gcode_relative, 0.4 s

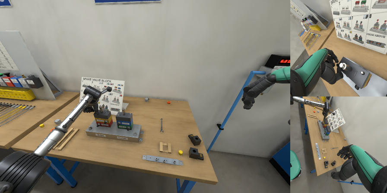R 269 -331 445, -1 0 -100, 87 50 -1, 62, tips 15 8 124, 21 85 125, 4 85 125, -13 85 122, -28 88 109. L 656 251 160, 0 -2 -100, -69 -72 1, 5, tips 17 -34 107, 18 -65 108, 6 -43 74, -10 -40 66, -21 -39 59. Base. Camera 115 -11 601, 85 -10 -52, -11 -99 1

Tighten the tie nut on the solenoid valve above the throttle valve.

T1 G91 G1 X0.0 Y0.0 Z0.0 A0.0 B0.0 C0.0 S62.1
T2 G91 G1 X-0.8 Y-1.2 Z0.0 A-0.3 B0.0 C15.3 S0.0
T2 M100 (thumb) 2.2 -12.5 -8.6
T2 M100 (index) 3.0 15.1 -8.0
T2 M100 (middle) 1.1 0.1 -3.3
T2 M100 (ring) 0.0 0.0 -3.2
T2 M100 (little) 0.8 0.0 -3.0
